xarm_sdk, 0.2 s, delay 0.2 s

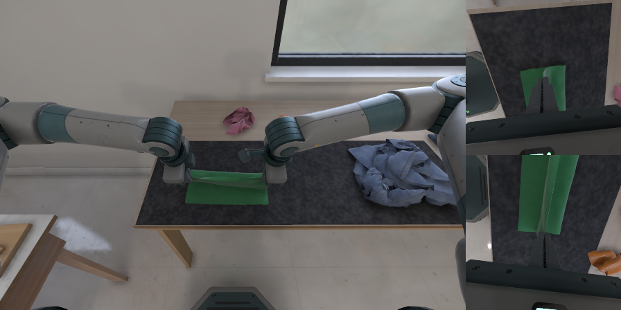R 501 -111 90, 25 0 -97, 97 -1 25, 2. L 501 151 89, 24 0 -97, 97 -1 24, 2. Base. Head 0 49. Camera 134 0 630, 66 0 -75, 0 -100 0
right.set_servo_cartesian([501.3, -111.2, 89.6, 165.7, 0.0, 89.6])
right.set_gripper_position(12)
left.set_servo_cartesian([500.9, 150.7, 88.8, 165.9, -0.2, 89.7])
left.set_gripper_position(15)
base.move(0.0, 0.0, 0.0)
head.move(0.0, 48.8)

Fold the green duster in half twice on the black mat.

right.set_servo_cartesian([464.5, -110.2, 37.6, 162.5, -0.3, 89.3])
right.set_gripper_position(4)
left.set_servo_cartesian([465.6, 153.6, 37.3, 162.7, -0.5, 89.3])
left.set_gripper_position(1)
